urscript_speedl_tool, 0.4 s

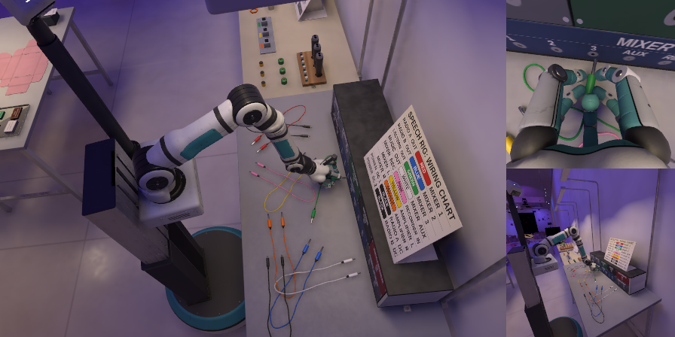R 177 1326 766, 66 75 10, -49 52 -70, 22, tips 0 -25 147, 24 -8 147, 4 11 143, 12 -17 93, -17 -4 146. Base. Camera 2225, -11 84 53, 99 13 0

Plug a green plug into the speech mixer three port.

speedl(in_tool([0.003, -0.005, 0.006, 0.00, 0.01, -0.04]), a=5)
rq_move(225)
set_thumb([0.000, 0.000, 0.000])
set_index([0.000, 0.000, 0.000])
set_middle([0.000, 0.000, 0.000])
set_ring([0.000, 0.000, 0.000])
set_little([0.000, 0.000, 0.000])
set_base([0.000, 0.000, 0.000])
